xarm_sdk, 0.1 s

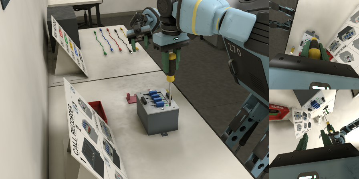R 483 -202 255, 23 93 -29, -92 30 24, 44. L 469 132 299, 0 0 -100, 97 26 0, 29. Base. Camera 794 965 702, -20 -85 -48, -97 25 -4
right.set_servo_cartesian([483.4, -201.7, 254.7, 140.2, 67.7, -146.0])
right.set_gripper_position(342)
left.set_servo_cartesian([468.8, 132.4, 299.5, -179.9, 0.1, 104.8])
left.set_gripper_position(222)
base.move(0.0, 0.0, 0.0)

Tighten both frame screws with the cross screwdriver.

right.set_servo_cartesian([481.9, -213.1, 260.6, 137.2, 74.2, -144.3])
left.set_servo_cartesian([471.9, 118.5, 298.4, -179.9, 0.1, 112.8])
left.set_gripper_position(0)
base.move(0.1, 0.0, 0.0)
